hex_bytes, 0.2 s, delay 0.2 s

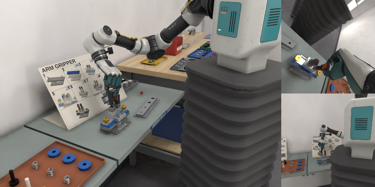R -128 415 945, -13 97 -22, 87 0 -49, 9, tips 15 30 124, 16 63 126, 6 45 63, -10 43 57, -22 42 51. Base. Camera 591, 0 41 91, 100 1 0

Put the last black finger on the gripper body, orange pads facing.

8068038367F781E802FFF8008098068008008008008068108017F980E7FD7FA80C800800800
